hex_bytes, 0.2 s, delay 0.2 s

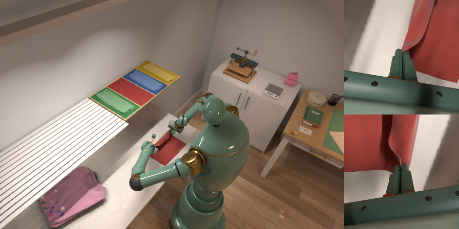R 98 1445 1264, -39 89 23, -88 -44 17, 3. L -42 1429 1088, 7 78 62, 85 28 -44, 2. Base. Camera 2302, 5 70 71, 100 -8 0

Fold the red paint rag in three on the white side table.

800800800800800800FB68017F08027E28357D9FAF800800800
